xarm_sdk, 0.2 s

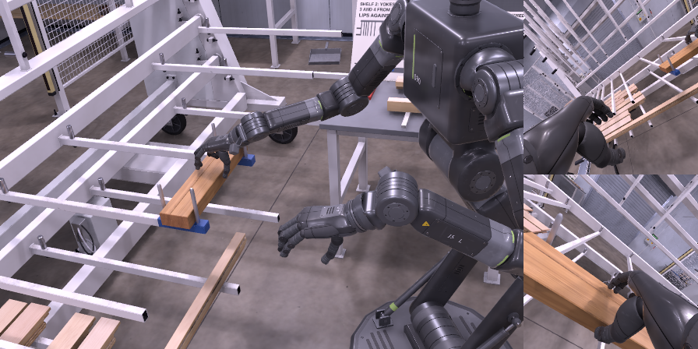R 577 -382 137, 25 -14 -96, 82 -49 29, 73, tips 15 3 124, 24 91 125, 6 90 125, -10 40 66, -21 39 60. L 433 313 349, 31 -14 -94, -84 41 -34, 60, tips 15 -9 124, 21 -84 125, 4 -84 125, -12 -85 122, -27 -87 109. Base. Camera 592 1139 1076, -9 -83 -54, -98 17 -10
right.set_servo_cartesian([577.0, -382.3, 137.1, 163.2, -0.2, 59.2])
right.set_gripper_position(643)
right.move_thumb(15.0, 2.8, 124.4)
right.move_index(24.1, 90.5, 125.1)
right.move_middle(6.1, 90.1, 125.3)
right.move_ring(-9.7, 40.0, 66.1)
right.move_little(-21.4, 39.2, 59.6)
left.set_servo_cartesian([433.2, 313.2, 349.3, -160.0, 0.7, -115.9])
left.set_gripper_position(528)
left.move_thumb(15.1, -9.4, 124.3)
left.move_index(20.7, -83.9, 125.5)
left.move_middle(4.1, -84.0, 125.0)
left.move_ring(-12.4, -84.7, 121.7)
left.move_little(-27.3, -87.0, 109.4)
base.move(0.0, 0.0, 0.0)

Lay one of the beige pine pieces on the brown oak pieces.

right.set_servo_cartesian([578.5, -381.7, 177.3, 163.2, -0.3, 59.2])
right.set_gripper_position(644)
right.move_thumb(15.2, 2.7, 124.4)
right.move_index(24.0, 90.8, 125.1)
right.move_middle(6.1, 90.3, 125.3)
right.move_ring(-9.8, 40.2, 65.5)
right.move_little(-21.3, 39.3, 59.1)
left.set_servo_cartesian([433.3, 313.2, 349.4, -160.0, 0.8, -115.9])
base.move(0.0, 0.1, 0.0)
